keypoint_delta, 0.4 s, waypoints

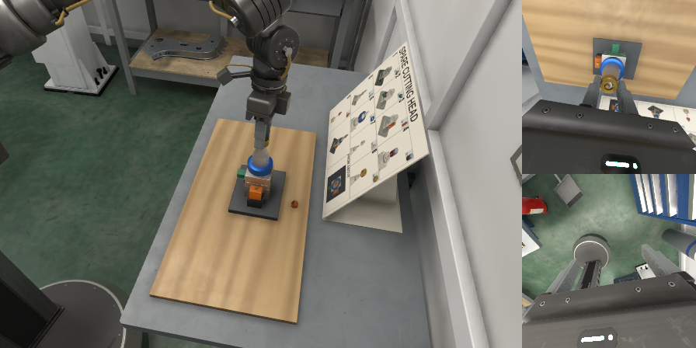R -354 412 -125, 0 100 0, -35 0 -94, 110. L 27 521 560, -4 99 -12, 31 13 94, 29. Camera 719, 3 75 66, 100 -5 0

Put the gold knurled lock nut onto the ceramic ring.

R499501498501499501501499501 L496503488502497509507505523
